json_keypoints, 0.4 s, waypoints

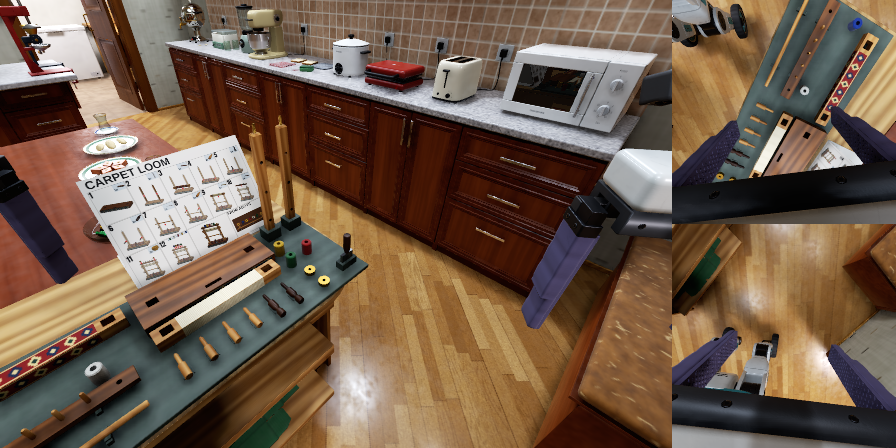R 378 -221 371, 0 0 -100, 0 -100 0, 128. L 366 451 357, 0 0 -100, 0 100 0, 128. Base. Head 9 37. Camera 153 14 630, 79 12 -60, 16 -99 0
{"right": {"points": [377.7, -221.5, 490.8, 378.3, -147.5, 370.8, 378.2, -295.5, 370.8]}, "left": {"points": [365.7, 450.4, 477.2, 366.3, 524.6, 357.3, 366.2, 376.6, 357.1]}, "base": [0.0, 0.0, 0.000], "head": [0.156, 0.650]}

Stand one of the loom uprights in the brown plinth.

{"right": {"points": [380.3, -221.4, 490.0, 380.4, -147.4, 370.1, 380.3, -295.4, 370.0]}, "left": {"points": [368.2, 450.5, 476.2, 368.3, 524.5, 356.2, 368.3, 376.5, 356.1]}, "base": [91.8, 0.0, 0.001], "head": [0.156, 0.651]}
